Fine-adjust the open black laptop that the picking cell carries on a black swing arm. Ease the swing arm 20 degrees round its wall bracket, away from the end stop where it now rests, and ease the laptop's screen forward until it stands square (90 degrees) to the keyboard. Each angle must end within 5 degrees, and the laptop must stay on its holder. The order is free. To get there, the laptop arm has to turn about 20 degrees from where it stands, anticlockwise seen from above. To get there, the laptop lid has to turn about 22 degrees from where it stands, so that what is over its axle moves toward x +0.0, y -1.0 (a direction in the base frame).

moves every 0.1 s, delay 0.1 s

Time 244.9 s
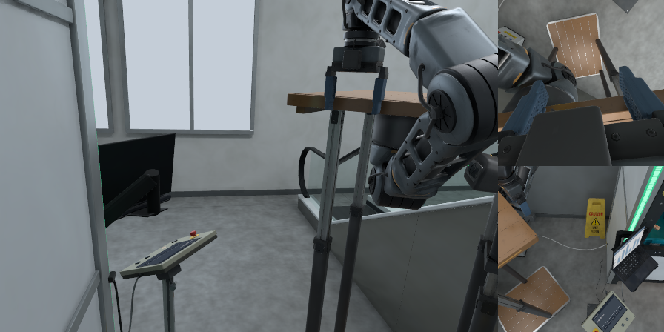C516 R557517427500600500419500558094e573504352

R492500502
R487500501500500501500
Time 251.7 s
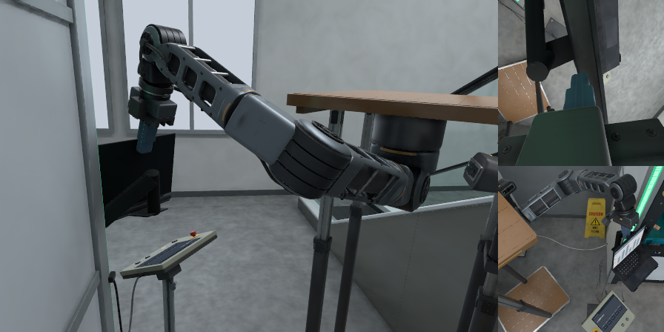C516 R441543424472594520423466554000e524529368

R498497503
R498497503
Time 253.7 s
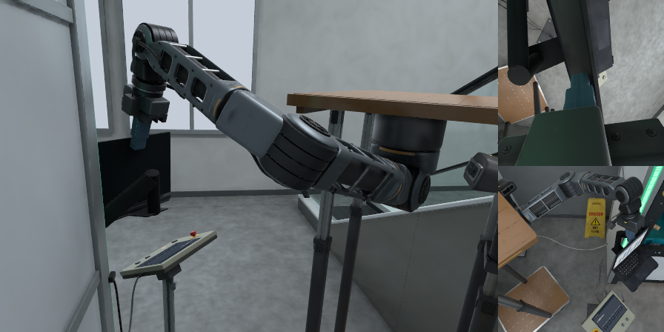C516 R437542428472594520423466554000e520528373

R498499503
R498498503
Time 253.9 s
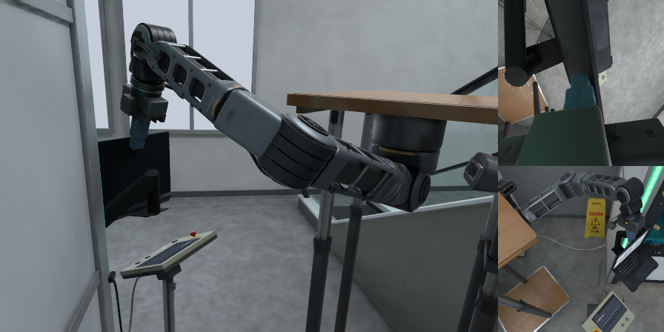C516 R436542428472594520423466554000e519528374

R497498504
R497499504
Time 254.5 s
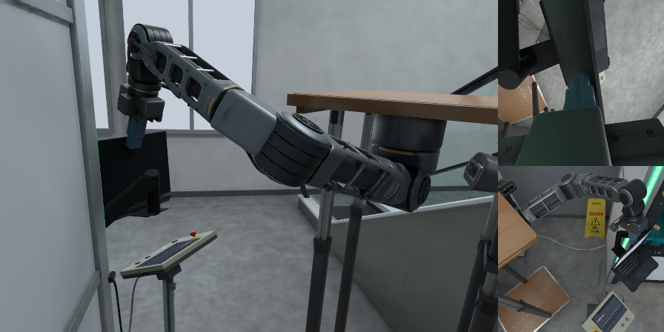C516 R434542430472594520423466554000e518528376

R498499503
R498499504
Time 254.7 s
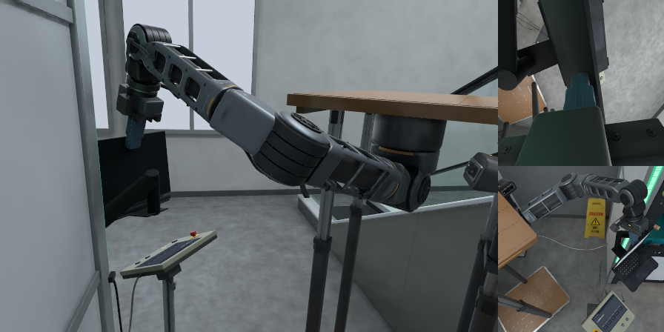C516 R433542430472594520423466554000e517528377

R498499504
R498499504
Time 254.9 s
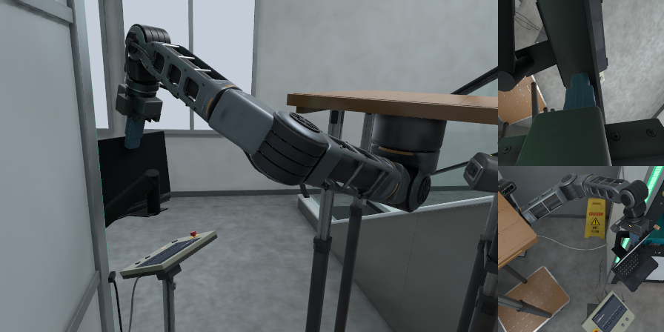C516 R432542431472594520423466554000e517527377

R498499503
R498499503
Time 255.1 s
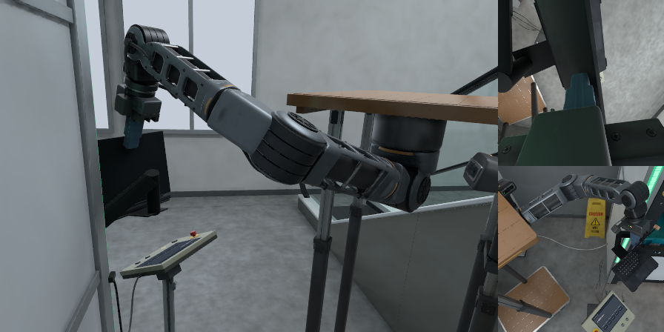C516 R431543431472594520423466554000e516527378

R498499503
R498499503
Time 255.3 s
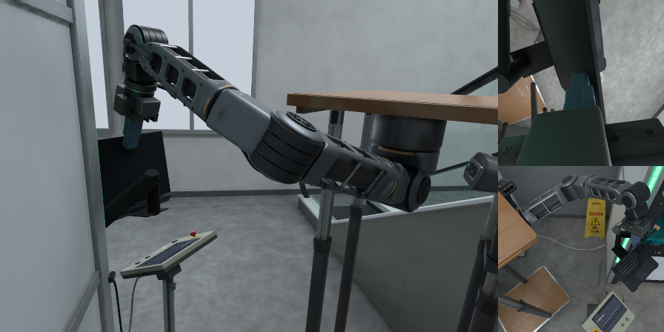C516 R431543432472594520423466554000e516527378

R498499503
R498499503
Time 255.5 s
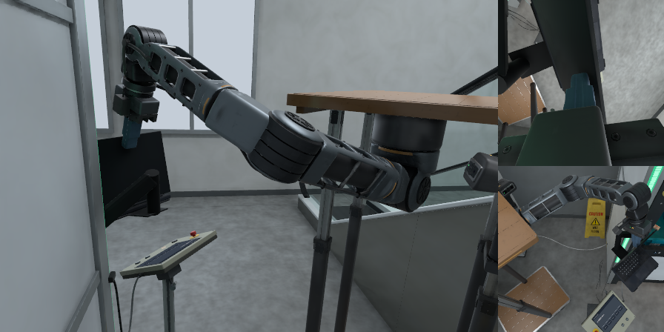C516 R430543432472594520423466554000e515527379

R498499503
R499499502
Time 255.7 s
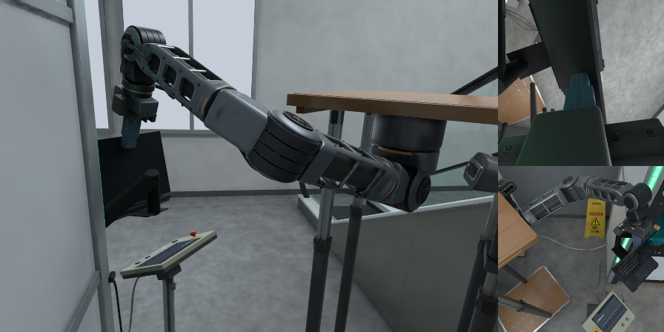C516 R429543433472594520423466554000e515527380

R500499502
R500499502
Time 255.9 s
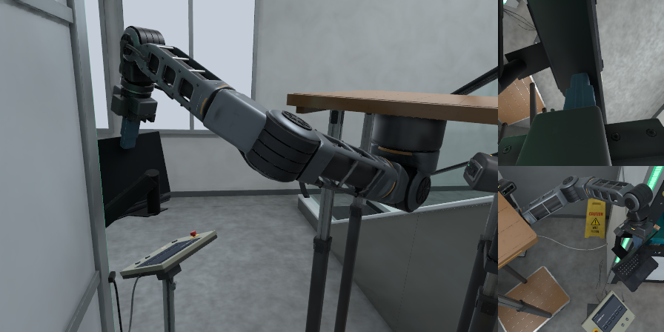C516 R429543433472594520423466554000e515527380

hold
hold
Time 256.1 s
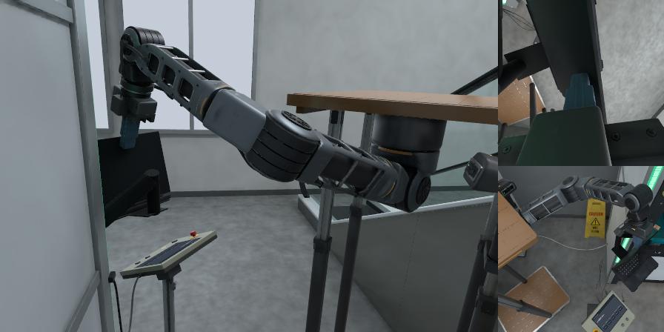C516 R429543433472594520423466554000e514527381

R503498500
R505498498
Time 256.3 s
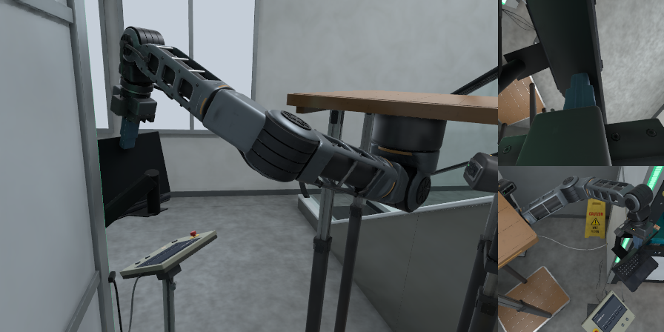C516 R429543433472594520423466554000e514527381

R508498495
R511497492
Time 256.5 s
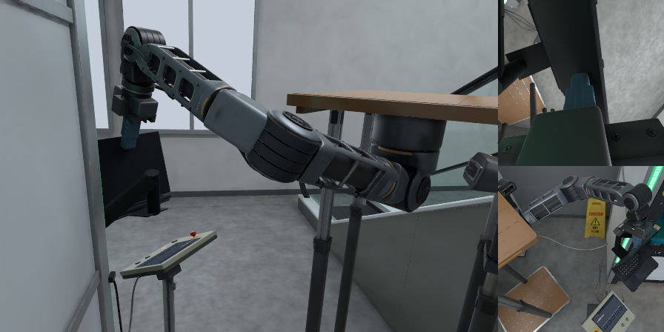C516 R430543433472594520423466554000e515527380

R514497490
R516498488
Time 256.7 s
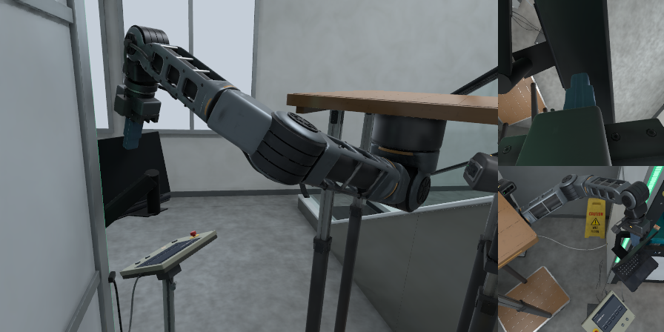C516 R433543430472594520423466554000e518528376

R518498486
R519497484
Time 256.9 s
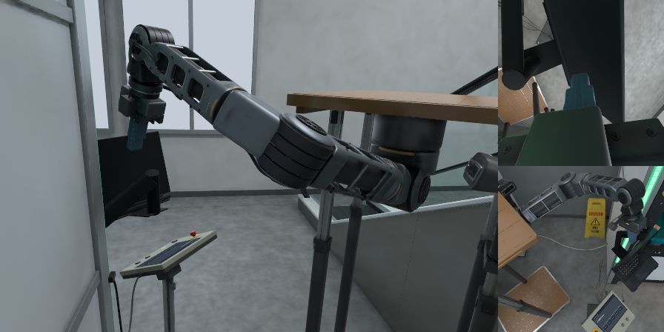C516 R436543428472594520423466554000e519528374

R521497483e514506481
R521497482
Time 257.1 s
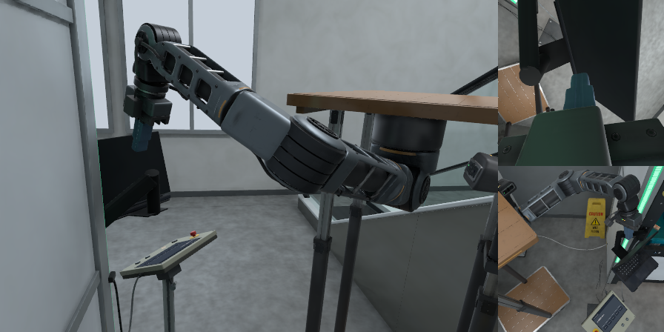C516 R440542424472594520423466554000e523528370

R521498483
R520500484
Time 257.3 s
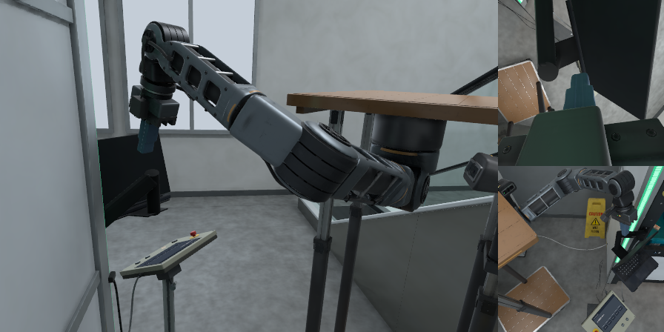C516 R444542420472594520423466554000e526530366

R519502484
R517503484
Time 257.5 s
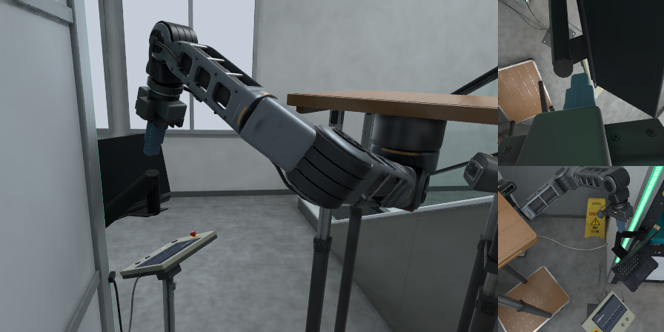C516 R449543416472594520423466554000e530531362

R515504486
R513505489
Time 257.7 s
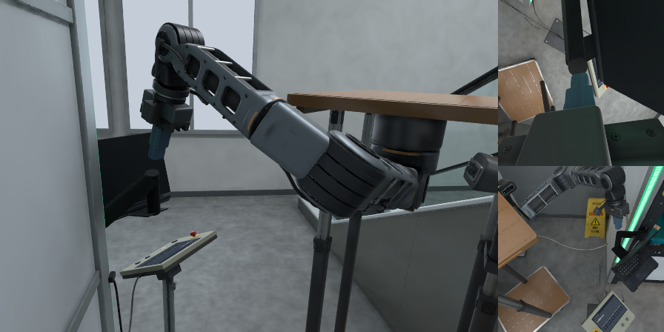C516 R452544412472594520423466554000e533532358

R511507491
R508508493
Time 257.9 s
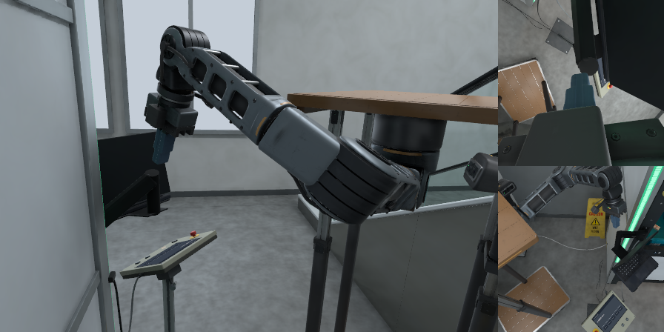C516 R455546410472594520423466554000e536533355

R505509495
R504510497
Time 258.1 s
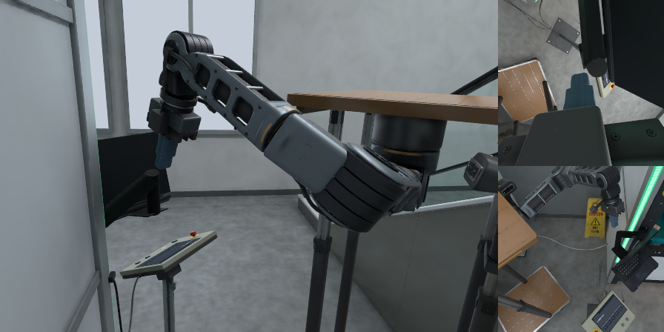C516 R456548408472594520423466554000e539536353

R502511499
R500511501
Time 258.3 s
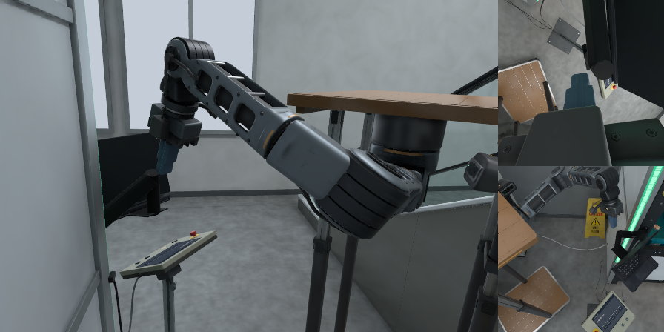C516 R457551408472594520423466554000e539538352

R498510502
R498510503
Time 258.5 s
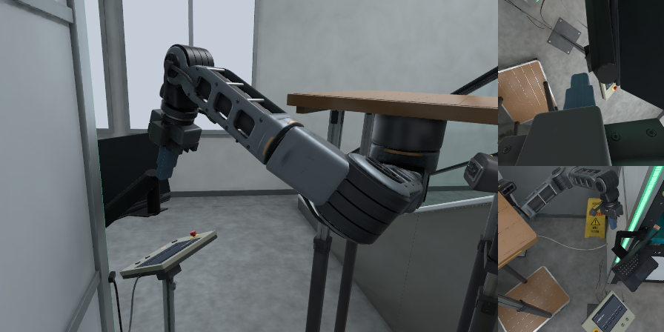C516 R456554408472594520423466554000e539539352

R499509504
R499507504
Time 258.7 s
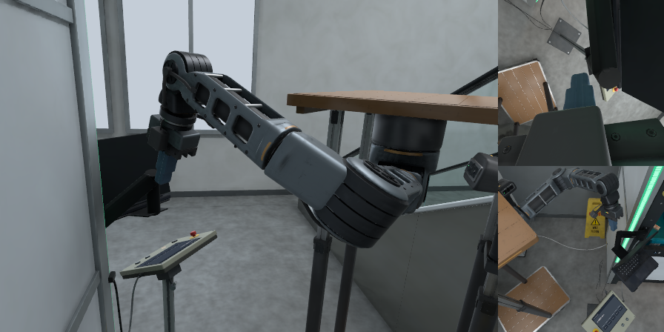C516 R456556408472594520423466554000e539540352

R499504503
R499502502
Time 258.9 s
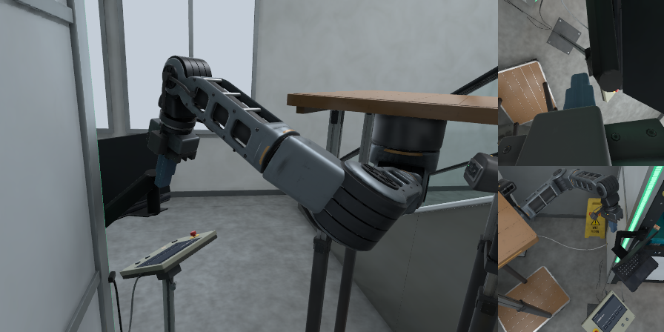C516 R455558409472594520423466554000e539541352

R500500501
hold
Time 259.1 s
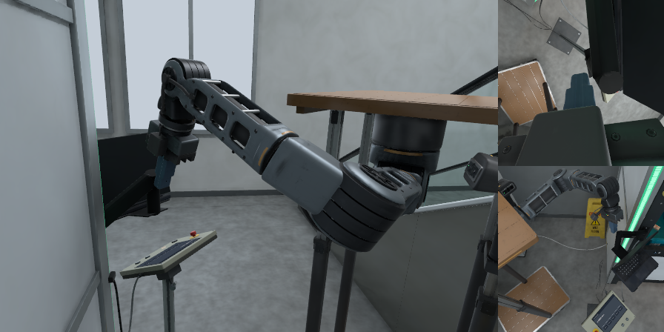C516 R455558409472594520423466554000e538541352

hold
R501498502
R500498503
R499498504
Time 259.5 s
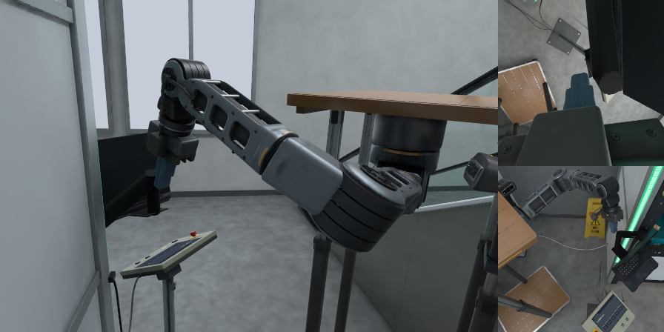C516 R455558409472594520423466554000e538541352

R499499504
R499499504
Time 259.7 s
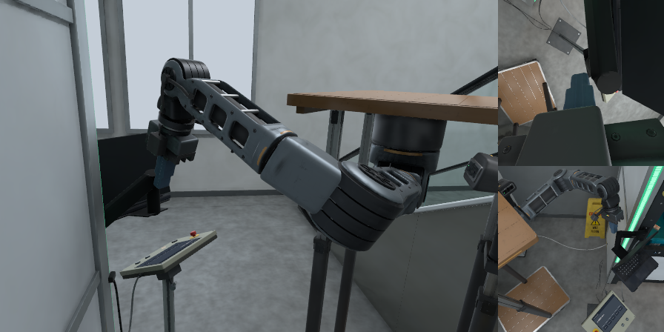C516 R454558410472594520423466554000e538541352

R499498504
R499498504
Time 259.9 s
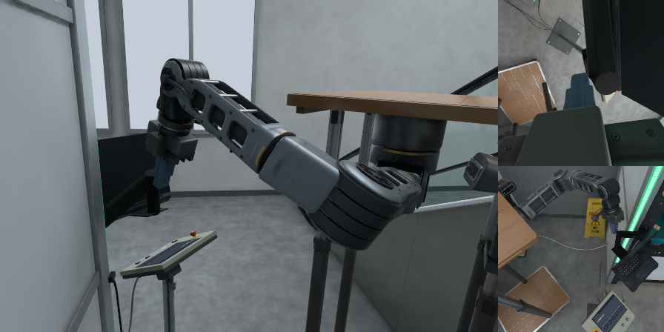C516 R454558410472594520423466554000e537541353

R499498505
R498498506
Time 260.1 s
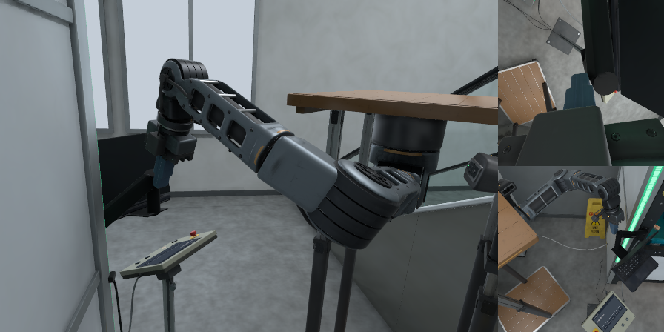C516 R454558411472594519423466554000e537541353

R498498507
R497498506
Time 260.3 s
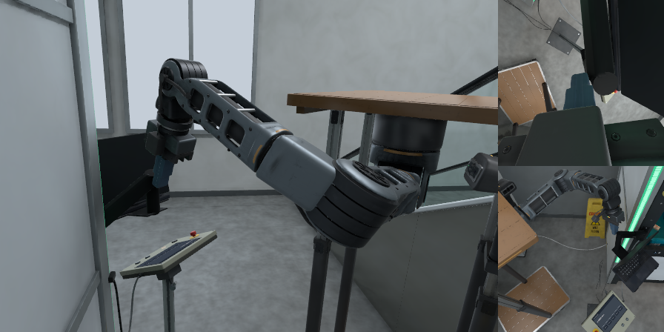C516 R453558412473594519423466554000e536541354

R497498507
R497498507
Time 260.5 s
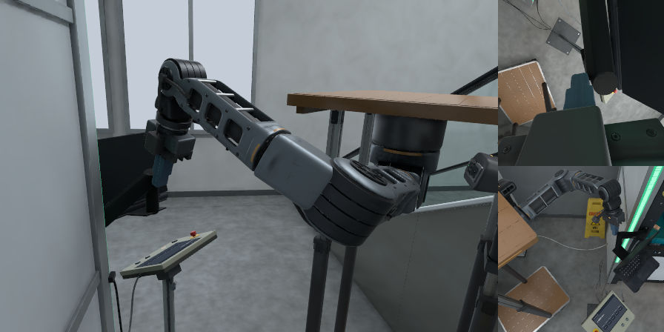C516 R453558412473594519423467554000e535540354

R496498507
R496498507
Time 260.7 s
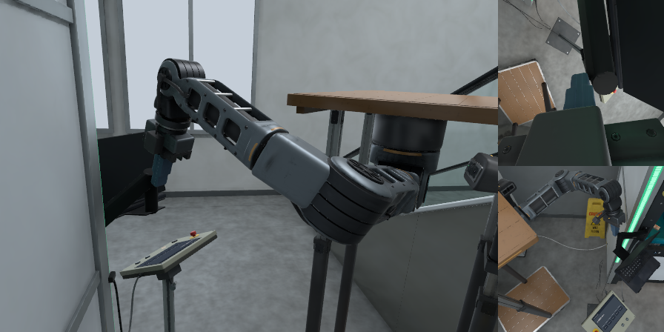C516 R452558413473594519423467554000e534540355

R497498506
R497498506
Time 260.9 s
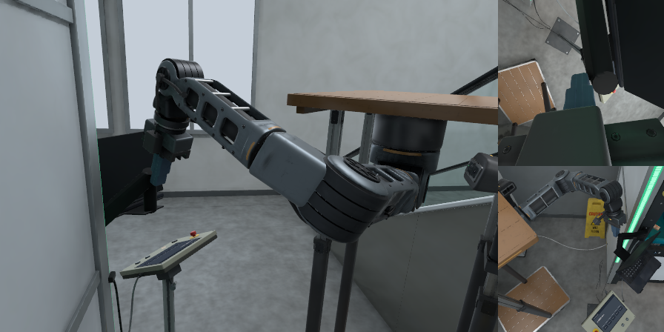C516 R451558415473594519423467554000e534540356

R496498506
R496498506
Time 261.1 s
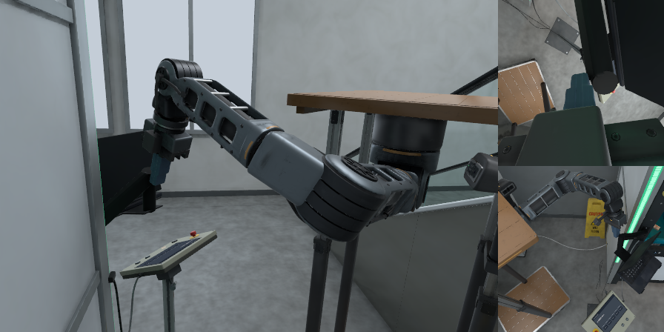C516 R451558415473594519423467554000e533540356

R496498506
R496498506
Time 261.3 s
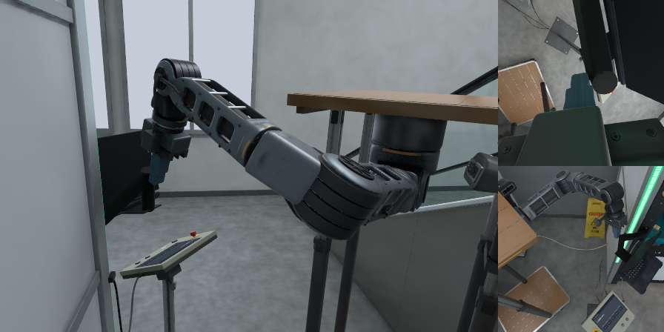C516 R450558416473594519423467554000e532540357

R496499506
R496499506
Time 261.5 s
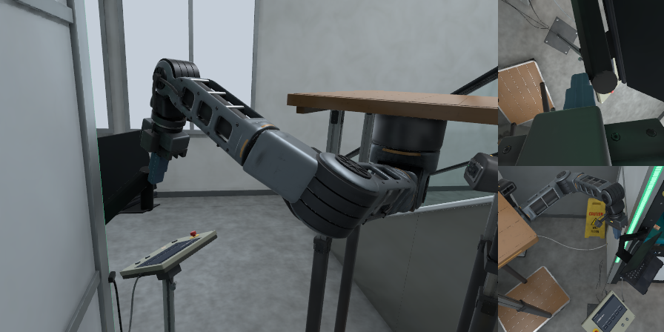C516 R449558417473594519423467555000e532539357

R496498505
R495498505
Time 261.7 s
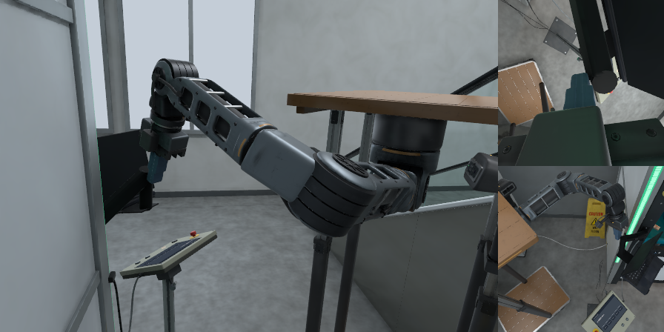C516 R449558418473594520423466554000e531539358

R495498505
R495498505
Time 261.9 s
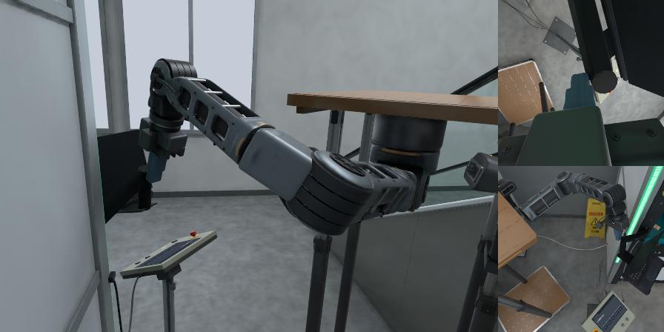C516 R448558419473594520423467555000e529539359

R495498505
R495498505
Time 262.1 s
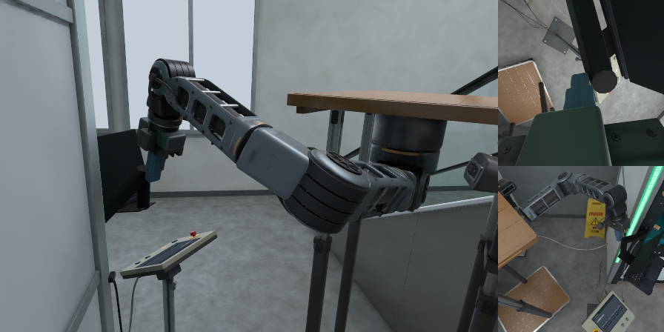C516 R447558420473594520423467555000e529539360

R495498505
R496498504
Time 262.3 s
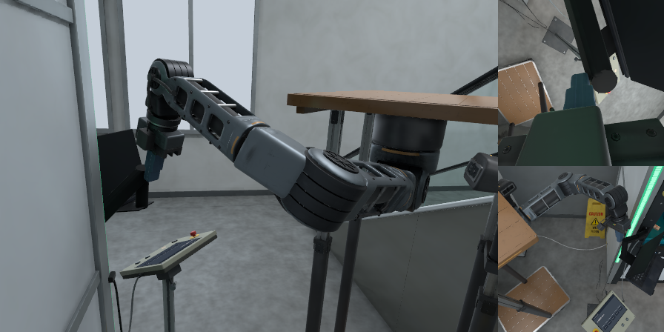C516 R446558421473594520423467555000e528539361

R496498504
R495498503
